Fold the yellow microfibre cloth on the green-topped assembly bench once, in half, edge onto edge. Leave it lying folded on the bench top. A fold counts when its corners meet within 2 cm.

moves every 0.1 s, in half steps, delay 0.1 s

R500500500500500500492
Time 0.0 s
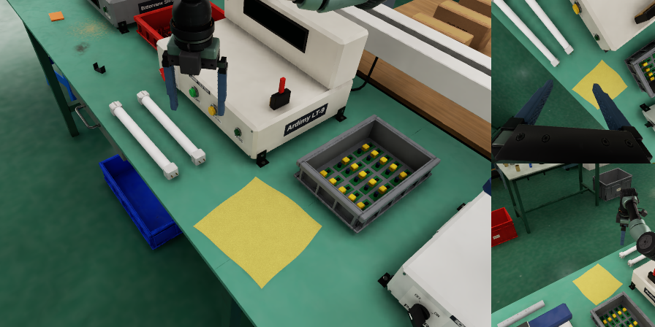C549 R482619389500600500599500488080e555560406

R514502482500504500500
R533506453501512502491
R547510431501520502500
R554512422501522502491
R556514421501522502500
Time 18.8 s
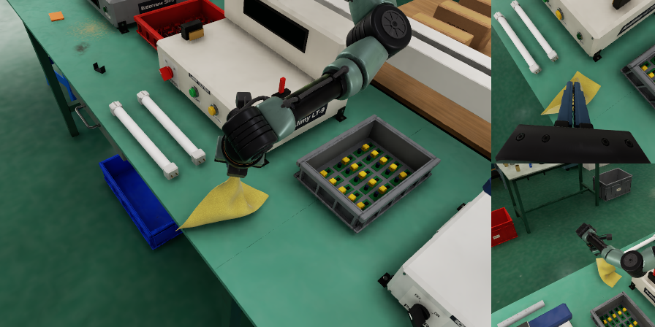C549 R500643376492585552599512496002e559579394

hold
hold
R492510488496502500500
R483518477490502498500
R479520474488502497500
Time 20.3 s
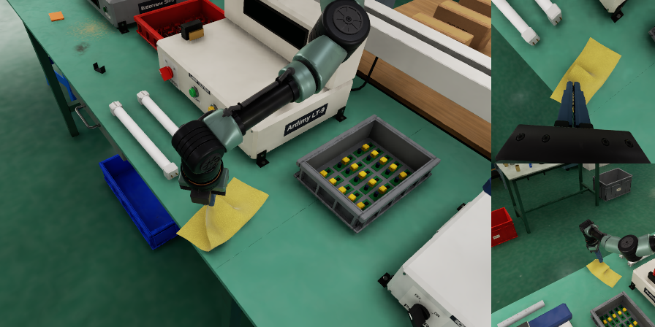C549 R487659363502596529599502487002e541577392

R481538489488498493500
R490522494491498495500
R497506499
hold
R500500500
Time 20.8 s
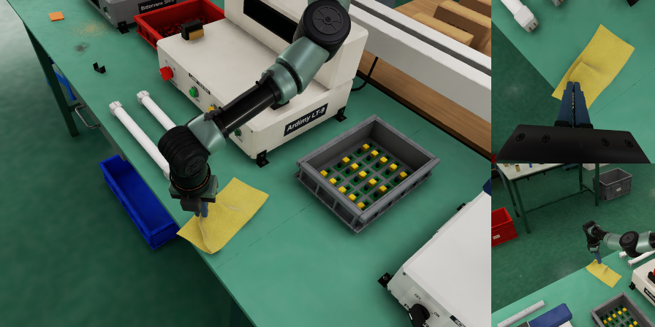C549 R484665361506597522599497488002e534578394

hold
hold
R492504502498500496500
R481512502495498494500
R474518501491496491500
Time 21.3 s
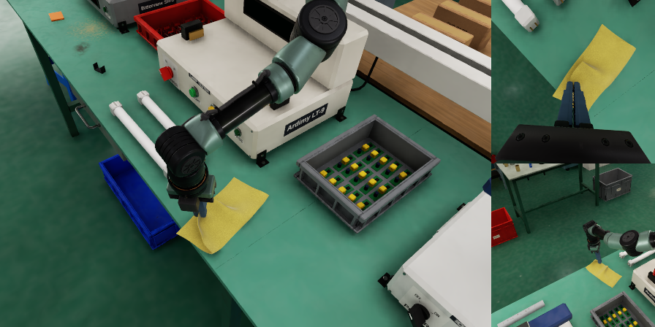C549 R483666361507598521599495488002e533578394

R474518501489496492500
R476516500489496490500
R479516499490496489500
R485510501494496492500
hold
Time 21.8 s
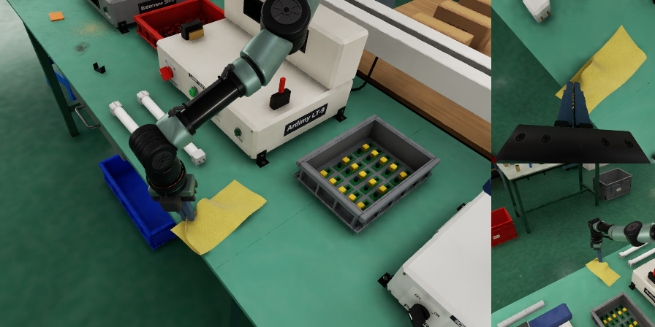C549 R477671361516598513599485493002e519578398

R499500498497500499500
hold
hold
R500498500500500500510
R500494500500500500516
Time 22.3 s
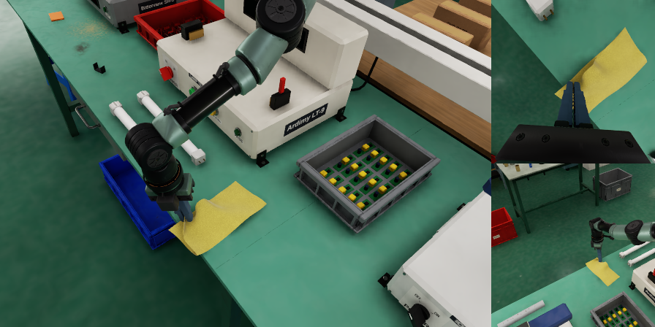C549 R476671361516598511599484494003e517578399

R496490497
R489484496500500500504
R488472497
R488462497
R492454497e513478481
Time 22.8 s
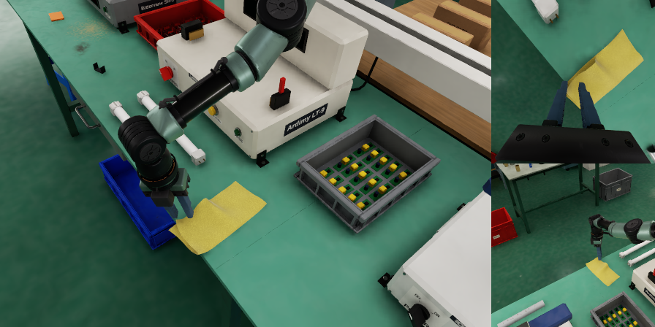C549 R474666360516598511599484494022e517576398

R497448499
R510454506
R520464510
R517480508502500499500
hold
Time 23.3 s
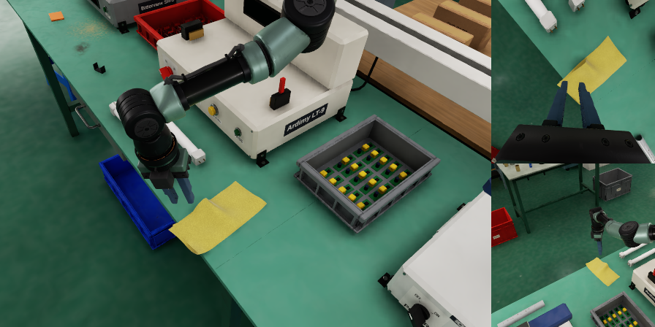C549 R476654361516598511599484494022e527572392

hold
hold
R517510512494500507478
R535520523489500514500
R537528527490498516500
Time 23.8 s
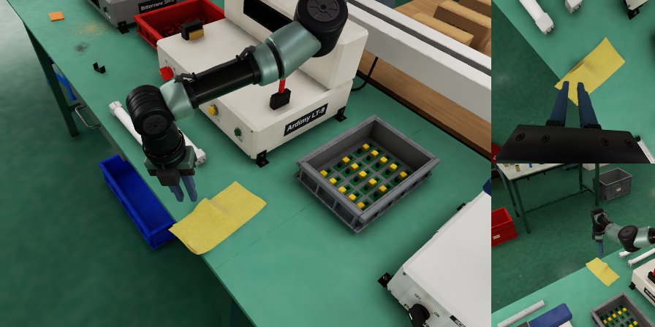C549 R479656363513599509599487494009e532573392

R531534523490498516500
R525544521491500513500e563530517
R522548518494500511500e546526518
R514530511496500506500
R504510505499500503500
